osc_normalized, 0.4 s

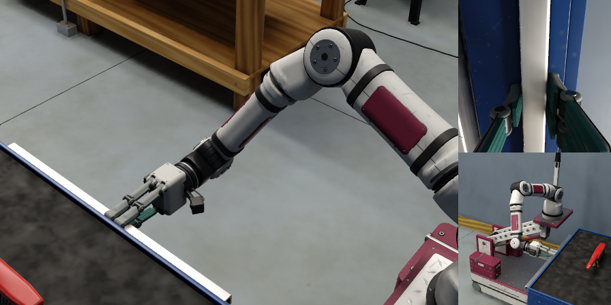R 558 -567 136, 100 -1 0, 0 0 100, 23. Camera 1038 78 959, -59 -49 -64, -65 76 2

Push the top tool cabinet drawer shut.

[0.058, -0.002, 0.000, 0.000, 0.000, 0.000, 0.99]
